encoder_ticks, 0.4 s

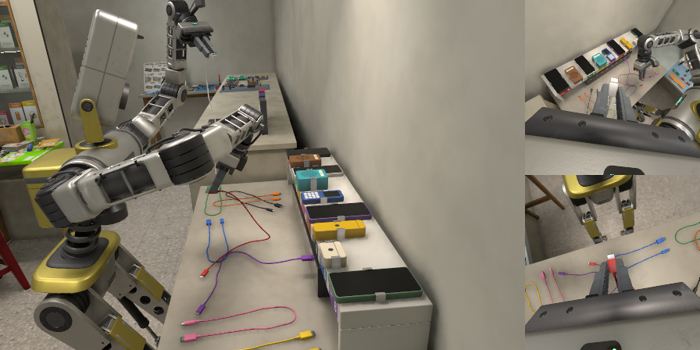R joints 109 14 -96 87 138 -98 -104, 333 -3 209, -50 2 -86, 4 100 0, 15. L joints 131 65 -52 81 121 -114 -1, 317 331 534, 51 -57 -65, -75 -67 -1, 15. Torso joints 335. Base. Camera 472 -953 610, -1 93 -37, 100 -1 -6
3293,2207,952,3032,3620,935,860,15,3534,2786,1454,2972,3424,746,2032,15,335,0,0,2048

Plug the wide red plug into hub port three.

3298,2210,952,3016,3634,1021,1025,0,3534,2786,1454,2972,3425,746,2032,0,335,0,0,2048
